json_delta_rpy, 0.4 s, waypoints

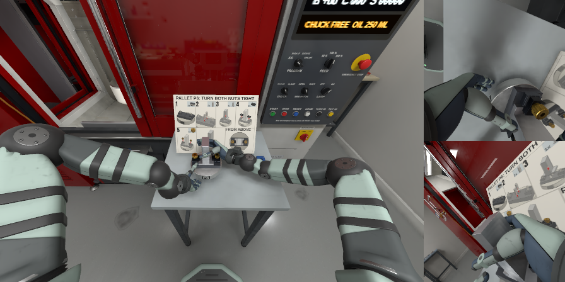R 546 48 1045, -18 98 -1, 98 18 1, 80, tips 13 -7 104, 18 86 105, 3 85 105, -11 86 102. L 484 69 958, 87 -43 -24, 22 -10 97, 81, tips 13 10 103, 18 -89 104, 3 -90 105, -10 -89 102. Base. Head 0 43. Camera 138 0 1479, 72 0 -69, 0 -100 0

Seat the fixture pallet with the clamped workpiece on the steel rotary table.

{"right": {"position": {"x": 0.1, "y": 0.6, "z": 0.4}, "grip": 0.95, "thumb": {"thumb_x": 0.0, "thumb_y": 0.8, "thumb_z": 0.0}, "index": {"index_x": 0.1, "index_y": -0.4, "index_z": -0.2}, "middle": {"middle_x": 0.0, "middle_y": -6.7, "middle_z": 0.0}, "ring": {"ring_x": 0.0, "ring_y": -5.0, "ring_z": 0.0}}, "left": {"position": {"x": 6.4, "y": -3.3, "z": 0.6}, "rotation": {"roll": 0.0, "pitch": -0.4, "yaw": -0.5}, "thumb": {"thumb_x": 0.0, "thumb_y": 0.1, "thumb_z": 0.1}, "index": {"index_x": 0.1, "index_y": -0.2, "index_z": 0.3}, "middle": {"middle_x": 0.0, "middle_y": -0.2, "middle_z": 0.0}, "ring": {"ring_x": 0.1, "ring_y": -0.2, "ring_z": -0.1}}, "base": {"forward": 0.0, "left": 0.1, "turn_left": 0.0}, "head": {"pan": -0.1, "tilt": 0.0}}
